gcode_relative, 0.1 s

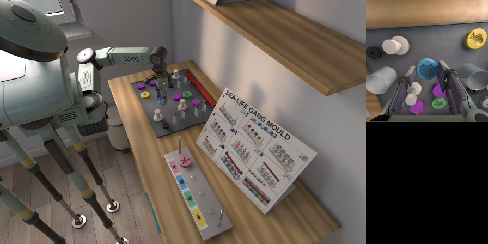R 578 149 73, 0 0 -100, 5 100 0, 49. Base. Camera 308 -755 853, 27 64 -72, 92 -40 -1

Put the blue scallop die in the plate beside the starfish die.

G91 G1 X4.8 Y-21.9 Z7.7 A0.1 B-0.1 C2.0 S43.2
